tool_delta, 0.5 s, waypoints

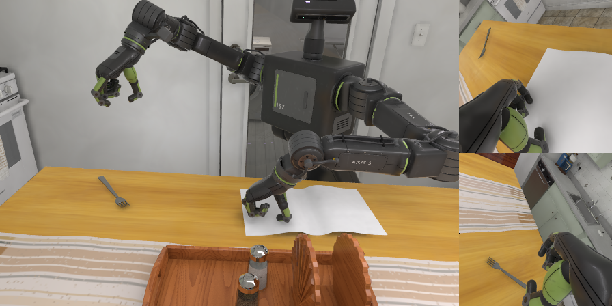R -258 278 824, 0 100 -1, -75 0 -66, 28, tips 16 17 107, 16 77 107, 6 44 74, -10 40 66, -21 39 59. L 105 514 699, 13 99 -8, 87 -15 -47, 28, tips 16 -17 107, 16 -77 107, 6 -43 74, -10 -40 66, -21 -39 60. Camera 514, 1 44 90, 100 -3 0

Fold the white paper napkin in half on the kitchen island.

R501501501500500500501t501500500i500500500m500500501r500500501l500499499 L500501500499500500501t501500500i500499501m500500501r500500501l500501499
